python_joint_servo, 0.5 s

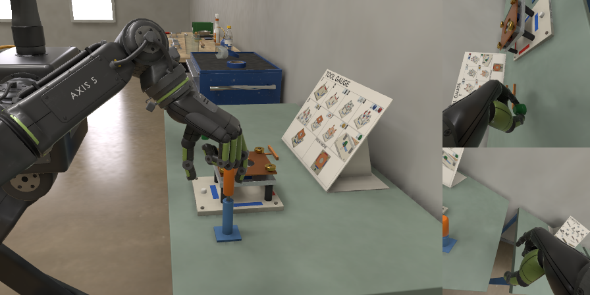R joints 83 88 -52 122 78 -91 46, 393 -400 247, 1 0 -100, 97 -26 1, 41, tips 15 9 124, 15 85 126, 7 44 74, -10 40 66, -22 39 60. L joints 79 75 -89 131 47 -53 12, 446 259 75, 36 31 -88, -66 75 0, 10, tips 15 -29 124, 15 -63 125, 7 -45 62, -10 -42 56, -22 -42 51. Torso joints 392. Base. Camera 318 -952 517, 14 92 -37, 99 -14 2
right.servo_j([1.454, 1.530, -0.915, 2.133, 1.366, -1.588, 0.809])
right.gripper.move(0.041)
right.move_thumb(0.015, 0.009, 0.124)
right.move_index(0.015, 0.085, 0.126)
right.move_middle(0.007, 0.044, 0.074)
right.move_ring(-0.010, 0.040, 0.066)
right.move_little(-0.022, 0.039, 0.060)
left.servo_j([1.385, 1.305, -1.549, 2.292, 0.818, -0.921, 0.209])
left.gripper.move(0.010)
left.move_thumb(0.015, -0.029, 0.124)
left.move_index(0.015, -0.063, 0.125)
left.move_middle(0.007, -0.045, 0.062)
left.move_ring(-0.010, -0.042, 0.056)
left.move_little(-0.022, -0.042, 0.051)
torso.move(0.392)
base.move(0.000, 0.000, 0.000)

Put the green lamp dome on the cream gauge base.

right.servo_j([1.455, 1.530, -0.914, 2.132, 1.367, -1.589, 0.808])
right.gripper.move(0.040)
right.move_thumb(0.014, 0.009, 0.124)
right.move_little(-0.021, 0.039, 0.060)
left.servo_j([1.358, 0.970, -1.527, 2.376, 0.704, -1.141, 0.382])
left.gripper.move(0.000)
left.move_thumb(0.016, -0.046, 0.119)
left.move_index(0.018, -0.047, 0.120)
left.move_ring(-0.011, -0.043, 0.056)
